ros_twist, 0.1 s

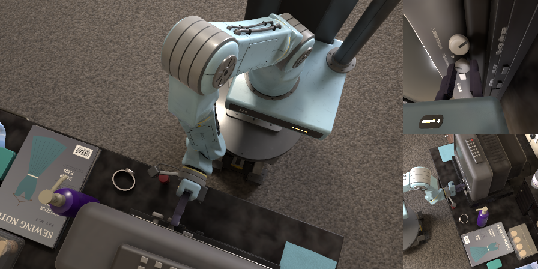R 563 -108 93, 100 -3 -1, -2 -14 -99, 26. Camera 579 -30 874, -28 -11 -95, -34 94 -1

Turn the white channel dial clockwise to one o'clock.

twist: {linear: {x: 0.004, y: 0.004, z: 0.000}, angular: {x: 0.38, y: 0.01, z: 0.07}}
gripper: {position: 0.020}
